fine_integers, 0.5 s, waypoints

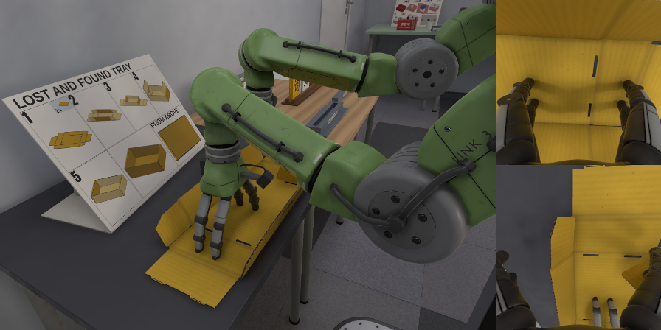R 464 -124 805, 10 0 -100, -100 2 -10, 126, tips 18 -100 127, 18 102 129, -18 103 128, -18 -102 129. L 413 90 774, 1 0 -100, 1 100 0, 126, tips 18 75 146, 18 -74 146, -18 -74 147, -18 74 147. Base. Camera 146 481 1169, 43 -76 -49, -88 -46 -5
46440,-12375,80538,-21481,21973,-1090,12610,1846,-10037,12724,1842,10232,12850,-1842,10349,12783,-1842,-10221,12888,41314,9006,77433,119,31307,9,12610,1839,7482,14636,1842,-7436,14621,-1842,-7393,14656,-1842,7408,14656,0,0,0

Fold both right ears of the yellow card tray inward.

43603,-8438,78633,-21772,22357,-426,12610,1845,-10079,12681,1842,10207,12802,-1842,10290,12855,-1842,-10309,12804,40864,9140,75873,178,31389,421,11805,1750,6759,14950,1842,-6336,15021,-1842,-7052,14817,-1842,6985,14860,0,2,0
